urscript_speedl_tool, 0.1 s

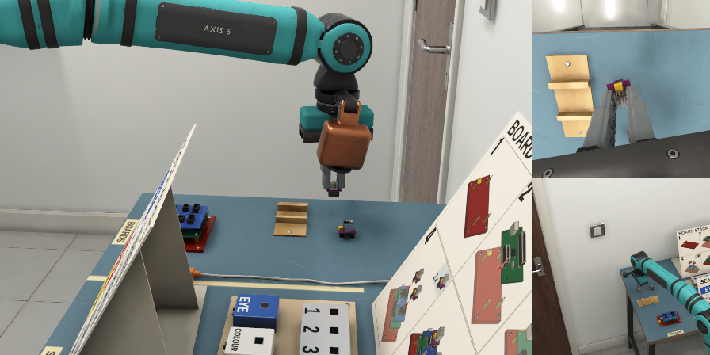R 112 432 1111, 0 100 0, 99 0 12, 13. Camera 491, 0 36 93, 100 0 0

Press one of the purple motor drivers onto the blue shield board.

speedl(in_tool([-0.031, -0.178, -0.094, 0.00, 0.00, -1.14]), a=5)
rq_move(239)
